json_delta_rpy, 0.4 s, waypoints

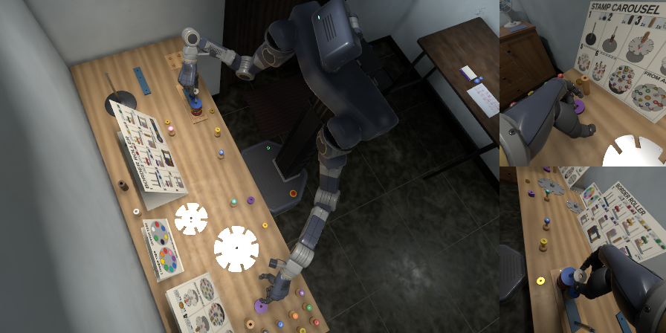R 377 -348 167, -13 11 -99, 67 74 0, 14, tips 15 26 125, 15 67 125, 6 45 65, -10 42 58, -21 40 53. L 482 550 138, 44 -22 -87, -43 -90 1, 43, tips 15 -7 124, 16 -86 125, 6 -43 74, -10 -40 66, -21 -39 59. Base. Camera 656 430 1393, -26 -26 -93, -89 44 13

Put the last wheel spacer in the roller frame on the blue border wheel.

{"right": {"position": {"x": 7.1, "y": 18.8, "z": -20.0}, "rotation": {"roll": 0.7, "pitch": 0.0, "yaw": 4.6}, "grip": 0.00, "thumb": {"thumb_x": 0.4, "thumb_y": 6.5, "thumb_z": -1.2}, "index": {"index_x": 1.5, "index_y": -7.2, "index_z": -2.1}, "middle": {"middle_x": 0.0, "middle_y": 0.1, "middle_z": 0.0}, "ring": {"ring_x": -0.1, "ring_y": 0.2, "ring_z": -0.3}, "little": {"little_x": 0.4, "little_y": 0.0, "little_z": 0.0}}, "left": {"position": {"x": 8.8, "y": 62.6, "z": -60.0}, "rotation": {"roll": 1.8, "pitch": 2.8, "yaw": 16.6}, "grip": 0.45, "thumb": {"thumb_x": 0.0, "thumb_y": -1.0, "thumb_z": 0.0}, "index": {"index_x": 0.0, "index_y": -0.1, "index_z": 0.0}, "middle": {"middle_x": 0.0, "middle_y": -0.3, "middle_z": -0.8}, "ring": {"ring_x": 0.0, "ring_y": 0.2, "ring_z": -0.9}, "little": {"little_x": 0.2, "little_y": 0.0, "little_z": -0.2}}, "base": {"forward": -0.1, "left": -0.4, "turn_left": 0.0}}
